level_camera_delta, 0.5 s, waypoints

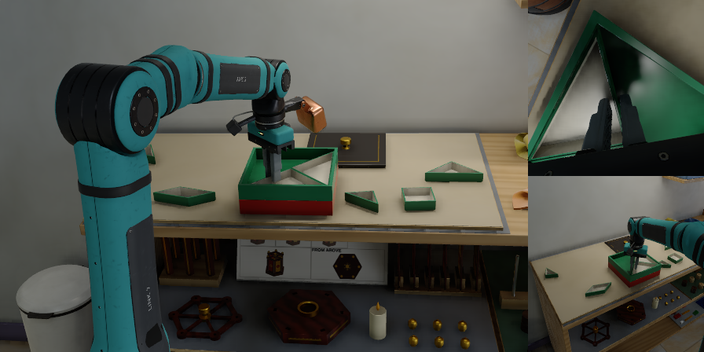R -23 677 1409, 0 100 0, -59 0 80, 12. Camera 1556, -3 43 90, 100 6 0

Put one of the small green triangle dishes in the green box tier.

R506468499500503500500
